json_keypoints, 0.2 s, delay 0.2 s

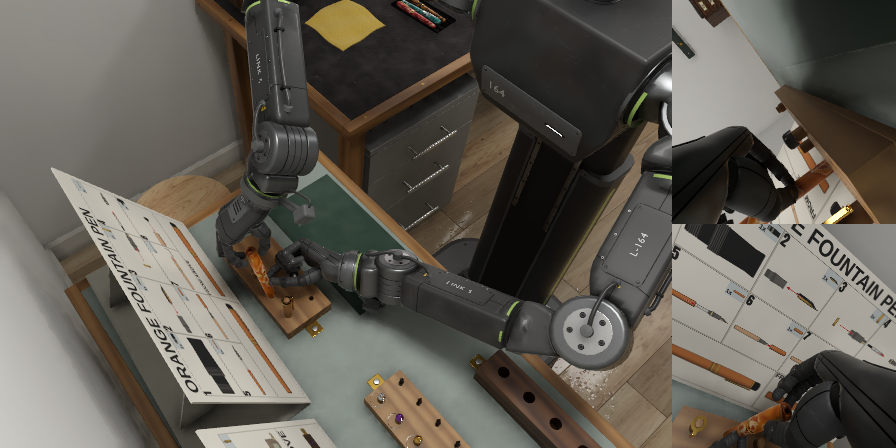R 580 -113 152, -13 8 -99, 94 -31 -14, 19, tips 12 24 104, 20 56 106, 5 55 105, -8 34 48, -18 33 44. L 556 -103 68, 96 -26 -14, 26 97 0, 0, tips 13 -35 102, 14 -47 105, 6 -36 58, -9 -35 51, -18 -33 46. Base. Camera 791 344 917, -37 -45 -81, -78 63 0
{"right": {"points": [594.8, -122.4, 271.0, 561.4, -107.0, 155.1, 597.7, -119.1, 149.5], "thumb": [12.5, 24.2, 104.1], "index": [20.0, 55.9, 105.5], "middle": [4.6, 55.1, 104.7], "ring": [-7.9, 33.8, 47.7], "little": [-18.2, 33.4, 44.1]}, "left": {"points": [441.0, -72.5, 85.0, 558.4, -93.5, 68.3, 553.2, -112.8, 68.4], "thumb": [12.9, -35.5, 102.3], "index": [13.5, -47.0, 105.2], "middle": [5.7, -36.5, 58.0], "ring": [-8.6, -35.0, 51.3], "little": [-18.0, -33.5, 46.4]}, "base": [0.0, 0.0, 0.000]}

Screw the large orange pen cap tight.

{"right": {"points": [594.3, -122.3, 271.4, 563.0, -128.1, 153.6, 596.7, -99.3, 151.6], "thumb": [12.4, 21.3, 104.2], "index": [20.0, 57.4, 105.3], "middle": [4.6, 57.6, 104.7], "ring": [-7.9, 34.3, 52.1], "little": [-18.2, 32.4, 48.1]}, "left": {"points": [445.8, -72.5, 84.7, 563.3, -92.8, 68.1, 558.3, -112.2, 68.2], "thumb": [13.6, -39.3, 101.0], "index": [14.9, -41.5, 104.1], "middle": [5.7, -36.5, 58.2], "ring": [-8.6, -34.9, 51.4], "little": [-17.8, -33.5, 46.5]}, "base": [0.0, 0.1, 0.000]}
